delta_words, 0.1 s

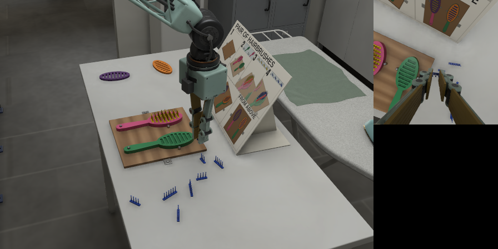R 51 805 1027, 0 100 -1, 58 -1 -81, 17. Base. Camera 1779, 1 60 80, 100 -1 0

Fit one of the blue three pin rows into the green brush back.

R left 17 away 37 tipaway 1 cw 10 close 17 B500500500
